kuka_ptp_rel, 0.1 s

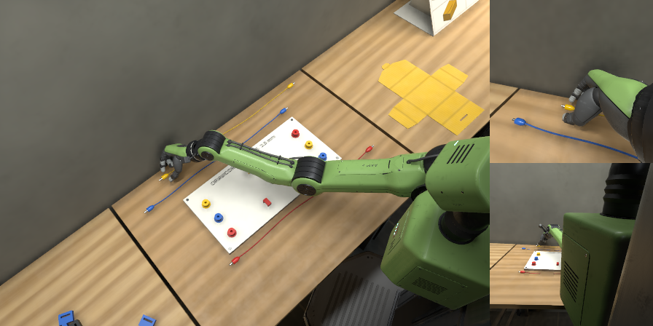R joints 59 -10 44 -55 42, 798 0 39, 24 52 -82, 91 -41 1, 16, tips 15 25 125, 16 69 126, 6 43 74, -10 40 66. Torso joints 554. Base. Camera 256 399 1104, 27 -43 -86, -90 -43 -6

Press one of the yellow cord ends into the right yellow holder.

PTP_REL {A1 1.04, A2 0.04, A3 -2.24, A4 1.23, A5 0.16}
GRIP(16.6)
